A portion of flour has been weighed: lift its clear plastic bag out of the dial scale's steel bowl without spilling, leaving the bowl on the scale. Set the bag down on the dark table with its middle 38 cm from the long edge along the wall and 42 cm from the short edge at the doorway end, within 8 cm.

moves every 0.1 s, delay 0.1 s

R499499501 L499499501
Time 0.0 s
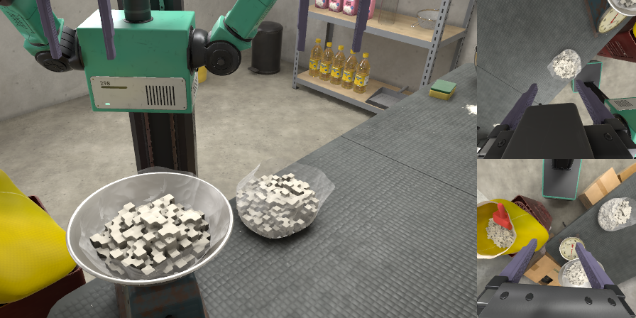C534 R438565424500600500600500497080e391540467 L540562427500600500400500503080e526537491

L499501500499501500500
L502506497498506500500
R499500502 L505514491495513500500
L506523484491522500500
L503530478487531500500
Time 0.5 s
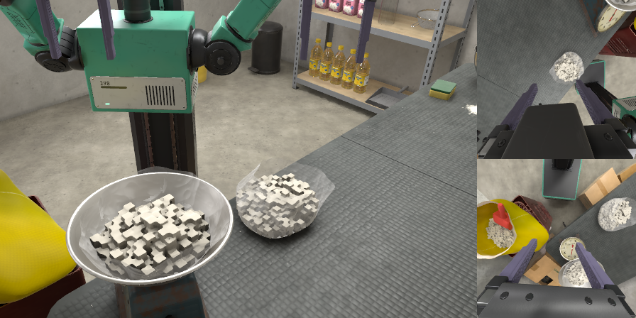C534 R438565424500600500600500497080e391540467 L541567423499600495402500518080e528539492

L495533472484538499500
L484532467480543497500e527527511
L471527466476546495500e526530511
L459518468473545494500e525533509
L453508474472542494500e522533506
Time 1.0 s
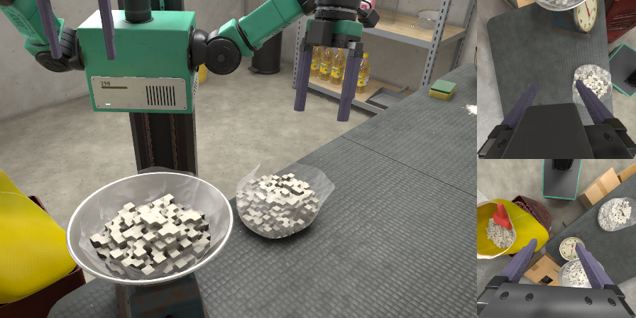C534 R438565424500600500600500497080e391540467 L533584406488592464443523579080e543552497

L453501481474536495500e517530503
L460496488479527496500
L472495495486517497500
L486497499493508499500
hold
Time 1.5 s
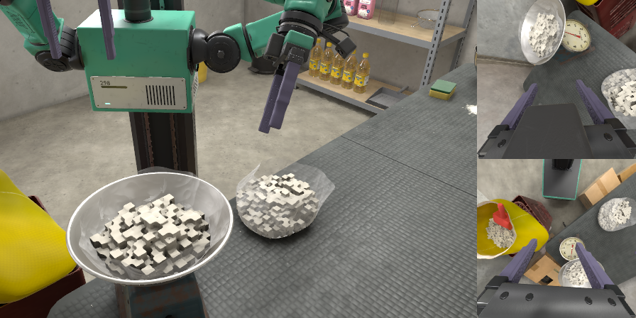C534 R438565424500600500600500497080e391540467 L514584398470577443490557582080e551566499

hold
hold
hold
L499498502
L498498502
L498498502
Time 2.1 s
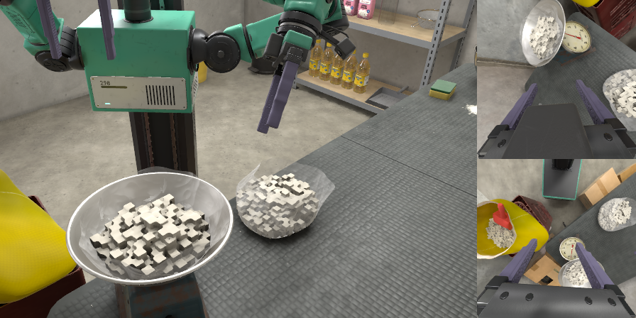C534 R438565424500600500600500497080e391540467 L513584398469576443490557581080e552567499

L499499502
hold
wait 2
L500497501499500500500
L502493502498501500500
L504489502495502500500
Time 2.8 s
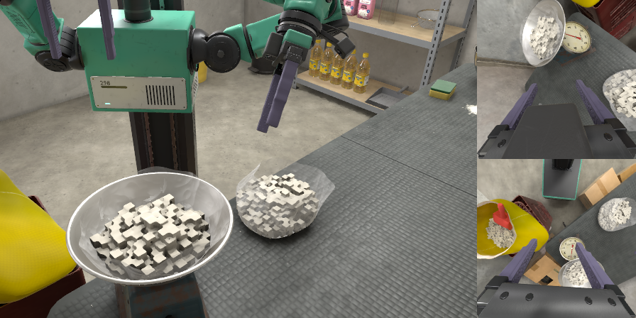C534 R438565424500600500600500497080e391540467 L513584398469576442490558581080e552567499

L506484502493503500500
L507480502491504499500e503510502
L507476503489505499500e504514502
L507473504487506499500e505520499
L506470504485507498500e504521495
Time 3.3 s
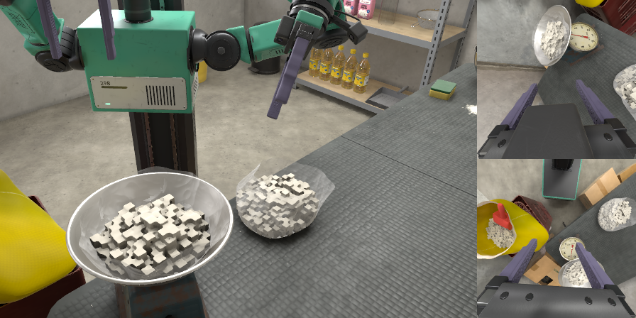C534 R438565424500600500600500497080e391540467 L517575399465567434495569572080e554574500

L503468504484508497500
L500466504483509496500e502523487
Re499499499 L496463504481510495500e500523480
L491460505480510494500e498520475
Re502502500 L485458507479511492500e495514472
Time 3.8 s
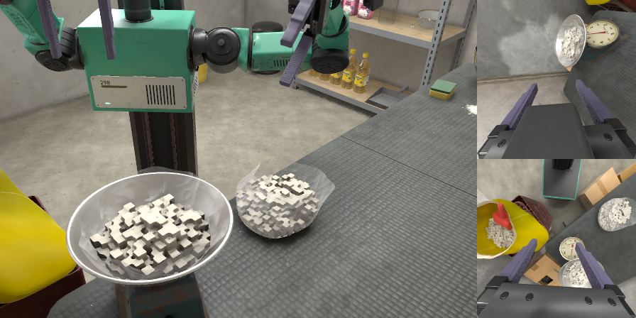C534 R438565424500600500600500497080e391540467 L519557401456545422510588546080e555587494

L484458505481510493500e493509467
L489467491488507499500e487505459
L498490464503501508500e481501453
R499500500 L501520442518496514500e476499453
L496539436526492514500e473496458
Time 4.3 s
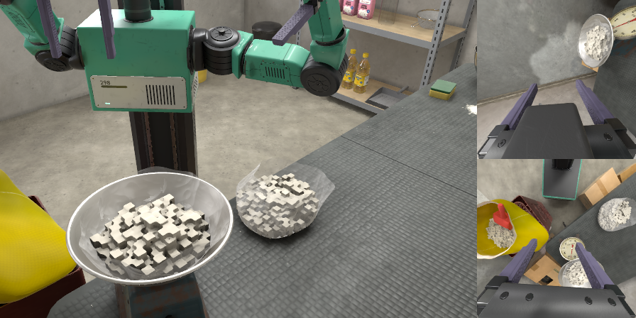C534 R438565425500600500600500497080e391540467 L514540396447530420518596524080e549590473

Re501501499 L490545442527490510500e472492464
L485543454525489505500e471490469
L483539466523488501500e472488474
L484534474520488498500
L488529481517489496500
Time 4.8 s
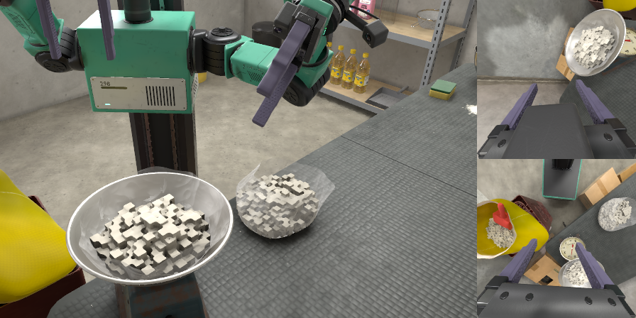C534 R438565424500600500600500497080e391540467 L508562367453558433497574567080e533585454

L491523487513490495500
L494516492509491496500
L496510497506494497500
L498505500503497498500
L499501501501498499500
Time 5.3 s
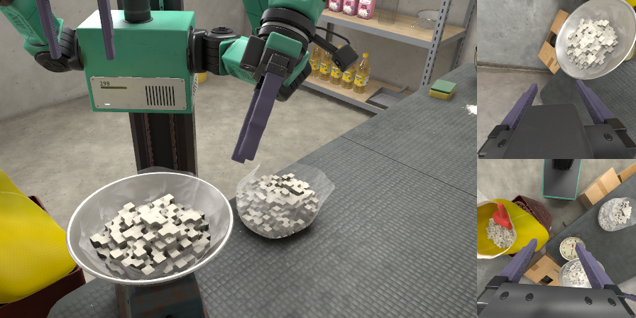C534 R438565424500600500600500497080e391540467 L503573359468575442491558581080e523580448

hold
hold
R499500501500501499460 L499499501500500500464
R503503498501504497500 L497501499
R506506496501508494500 L495502498
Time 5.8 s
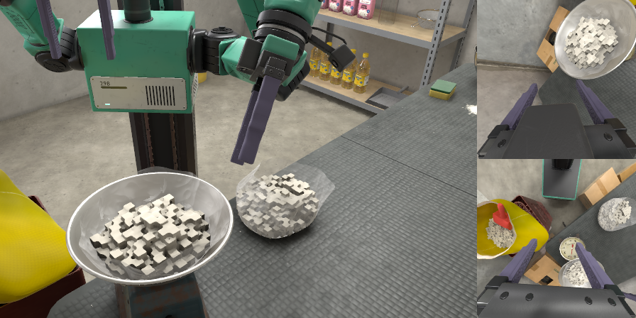C534 R438565424500600500600500496080e391540467 L503574359470576443489557581080e522579448

R508508493502511491500 L493503497
R509509491502513489500 L491503497
R510509491502514489500 L491503497
R510508492502514489500 L491503497
R510508492503513489500 L491503497
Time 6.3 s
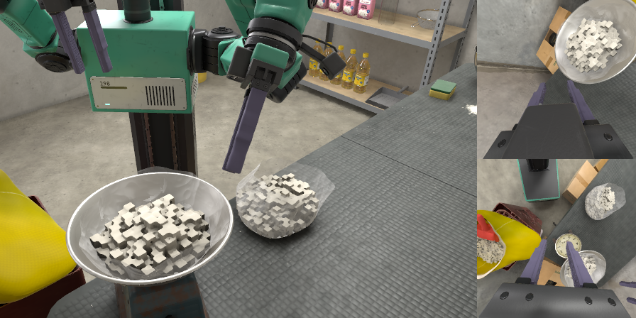C534 R443570420517599502596484475040e386543464 L499576357470576443490557581044e521580447

R509508492503513489500 L492502497
R510509490502513489500 L492502497
R510509490502513489500 L491503498
R510507490503514489500e490506498 L491504498
R510506490503514490500e492505498 L492503497
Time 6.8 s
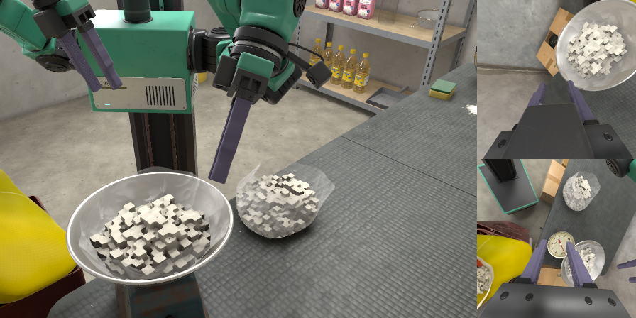C534 R449575414537593500581468451040e379547462 L495578355469576443490557581044e518581446

R510506490504513490500e493507495 L492503497
R510506490506513490500 L490503497
R509506490508513491500 L490503496
R509505490510512492500 L491502496
R509503491510511493500 L492502496
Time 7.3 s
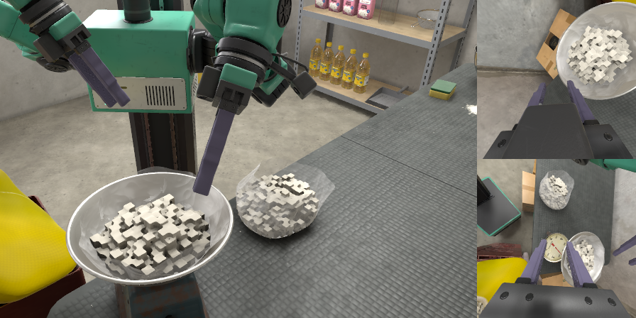C534 R455579408553585498559462428040e376551460 L490580352470576443490557581044e515581445

R509502491510511493500 L492502496
R509502492511511493500 L492503497
R510503493512511493500 L492504497
R510503493511511493500 L492504497
R510502493511511493500 L491502498
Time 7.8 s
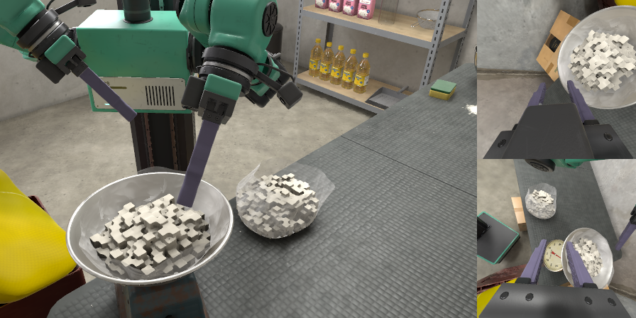C534 R460581402564577503537473411040e378556455 L486582349470576443490557581044e512581444

R509501492512511493500 L491501498
R509502492512511494500 L492501497
R509503491512511494500 L492503497
R509503490512510494500 L491504497
R510504490512510495500 L491505497
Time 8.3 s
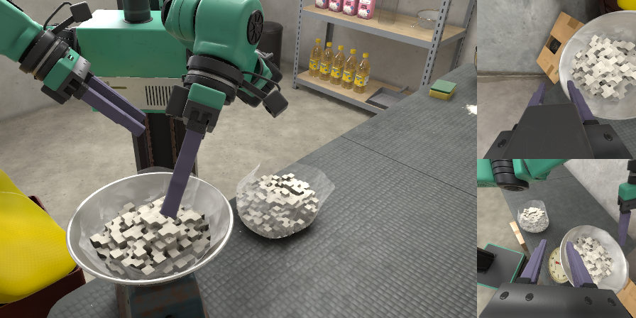C534 R466582397573568505514492401040e381561451 L481584347469576443490557581044e509580443

R510506490513510495500 L491505497
R510507489514510496500 L490506496
R510507488513509496500 L490506495
R509506491511507497500 L491505497
R506504493509506498500 L493504499
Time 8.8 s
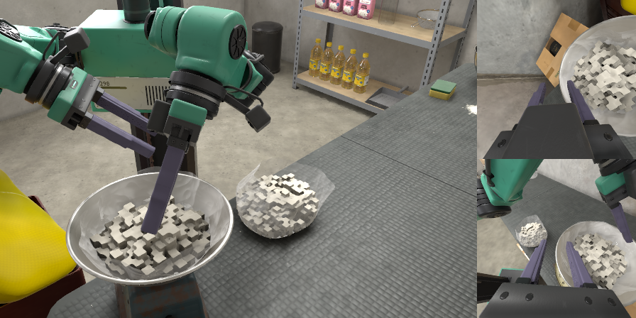C534 R472586390580559508497518402040e388568447 L476588344469576443490557581044e504580442

R503501497 L496502501
hold
hold
hold
hold
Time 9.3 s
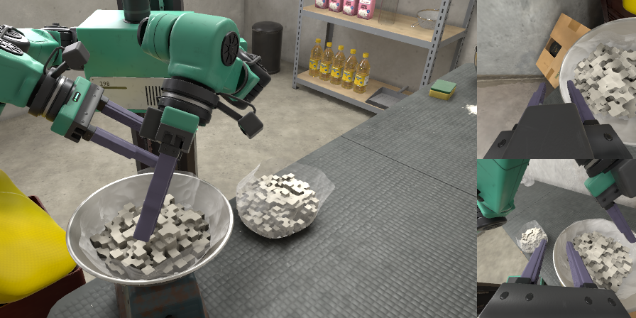C534 R473587388582557508492526404040e391570446 L474589343470576443490557581044e503581441

hold
R499500503
hold
R499499503
L500500502
hold
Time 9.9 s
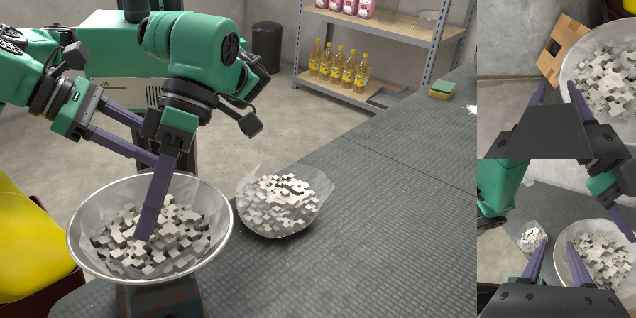C534 R473587388582557508492526404040e390570446 L474589343470576443490557581044e503581441

hold
R500504501 L500505500500501500500
R501509500 L501511498
R502513500501500499500e502504498 L501515497
R502515500e500505499 L501516498
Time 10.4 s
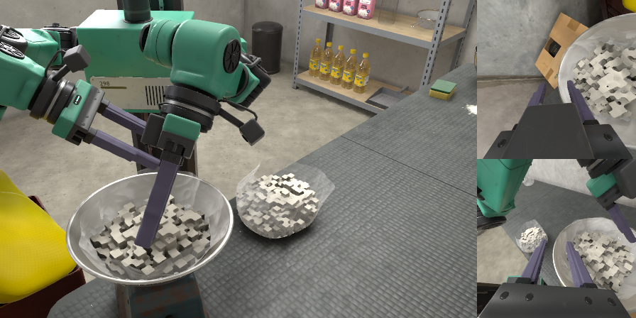C534 R473589388582557508492525404040e390571446 L475592342469576443490557582044e504582441

R501515500 L501515499
R499515501 L501513500
R499512502 L500511501
R499509502 L500508502
R499505502 L500504502
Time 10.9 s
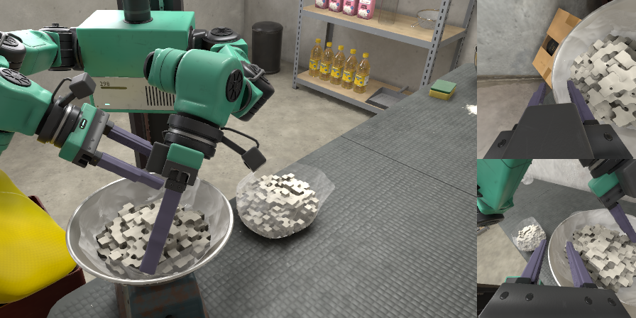C534 R474597387582556509492526404040e389573445 L475600341469576443490557582044e505587441

hold
hold
R499500502500500500460 L499499502500500500460
L499499502500500500460
R500499501 L499499502500500500465
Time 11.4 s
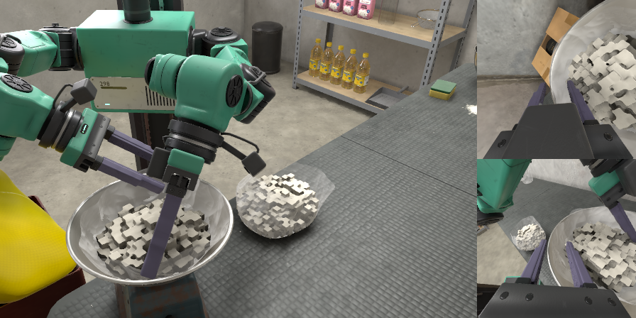C534 R474599387582556509492527404040e388574445 L475601341469576443490557581035e506588441

hold
hold
L500499501
R499499502499500500500
R499498502496500501500 L500498503
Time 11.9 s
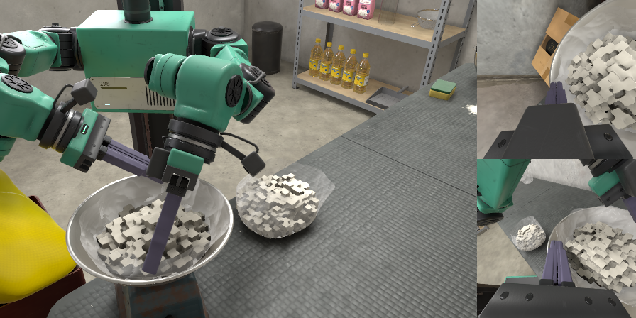C534 R474599387582556509492527404000e389574445 L475601341469576443490557582000e506588441

R499496502493500501500 L500496504
R499494502489500501500 L500493504
R499491501486500501500 L500490504
R499490501484500501500 L499490505
R500489501484500501500 L500490505
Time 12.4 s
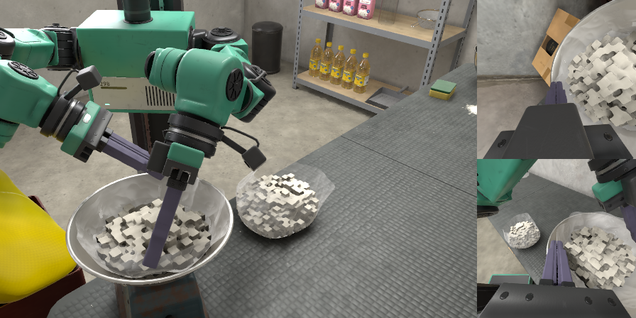C534 R474597387581559499492510401000e383570447 L475599342469576443490557582000e506587441

R501489501484500501500 L500489505
R500489502486500501500 L500490505
R499491502489500500500 L499493505
R500494502493500500500 L499494504
R500497502496500500500
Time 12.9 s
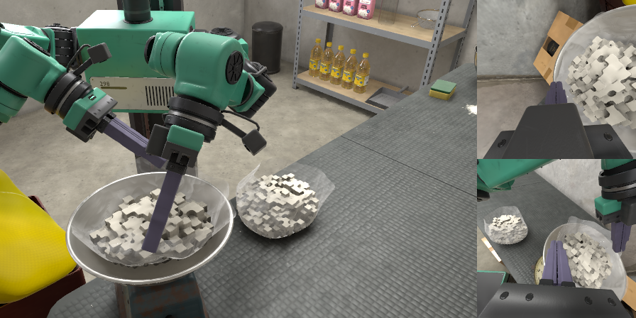C534 R474592387580558483492483402000e377566450 L475594343469576443490557582000e506586441

L500498501
R499499502500500500500
hold
hold
hold
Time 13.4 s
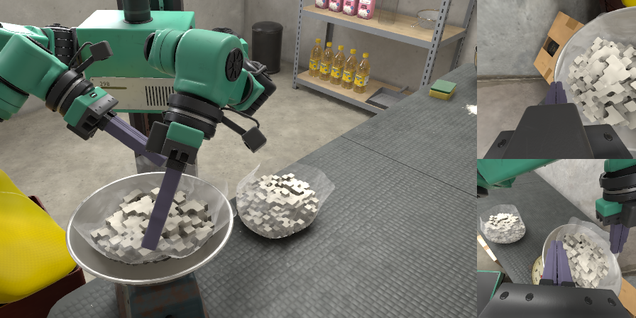C534 R475592387580557481492479402000e376565451 L475594343469576443490557582000e506585441

hold
hold
hold
hold
hold
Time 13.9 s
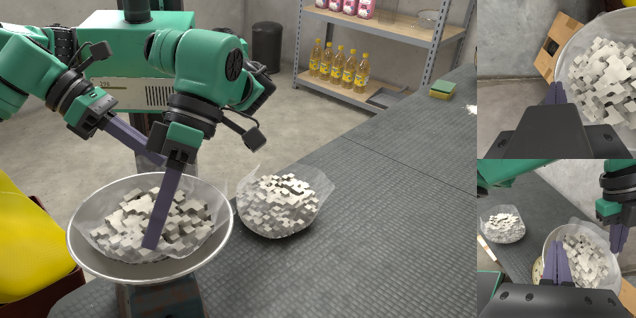C534 R475592387580557481492480402000e376565451 L475594343469576443490557582000e506585441

hold
hold
hold
hold
hold
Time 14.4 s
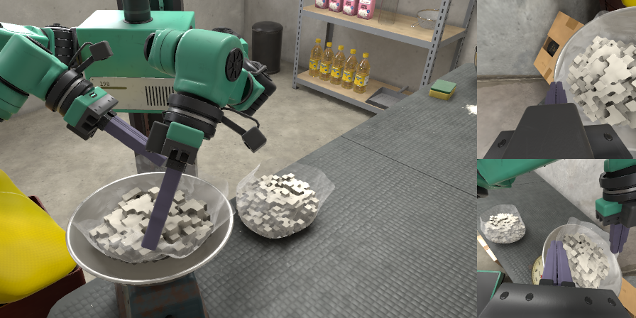C534 R475592387580557481492480402000e376565451 L475594343469576443490557582000e506585441

hold
hold
hold
hold
hold
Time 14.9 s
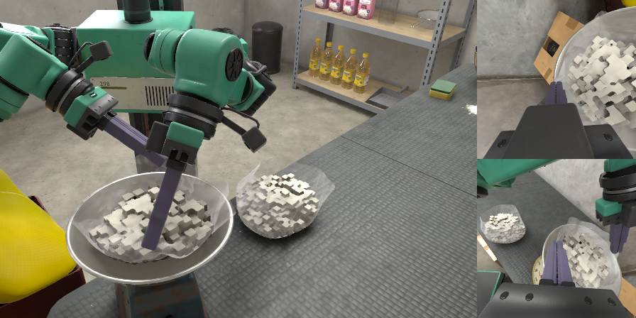C534 R475592387580557481492480402000e376565451 L475594343469576443490557582000e506585441

hold
hold
hold
hold
hold
